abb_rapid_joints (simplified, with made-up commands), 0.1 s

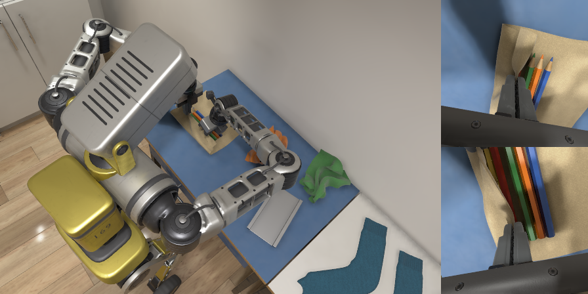R joints 88 17 -102 92 -86 63 -8, 426 30 847, -3 26 -96, 99 -15 -7, 2. L joints 89 41 -99 105 -91 79 146, 428 144 865, -1 -5 -100, 99 -14 0, 2. Torso joints 372. Base. Camera -84 -361 1789, 45 28 -85, 67 -73 11
T_ROB_R: MoveAbsJ [87.8,17.1,-101.7,91.6,-86.3,63.5,-8.2], v10, fine, tool0;
T_ROB_R: g_MoveTo 1.7;
T_ROB_L: MoveAbsJ [89.3,40.9,-99.0,104.8,-91.3,78.7,145.9], v10, fine, tool0;
T_ROB_L: g_MoveTo 2.3;
Set_torso [371.6];
Set_base [0.0,0.0,0.0];

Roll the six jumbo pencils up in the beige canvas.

T_ROB_R: MoveAbsJ [89.4,17.1,-102.0,93.9,-87.5,64.1,-6.0], v100, fine, tool0;
T_ROB_R: g_MoveTo 0.0;
T_ROB_L: g_MoveTo 0.3;
Set_base [0.1,0.0,0.0];
